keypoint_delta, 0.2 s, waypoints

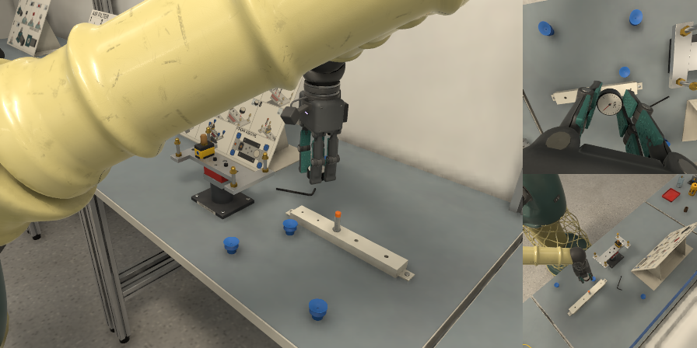R 106 406 757, 0 100 -1, -33 1 94, 38. Camera 576, 0 48 87, 100 1 0

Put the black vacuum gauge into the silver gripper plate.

R461488525512501521483500482
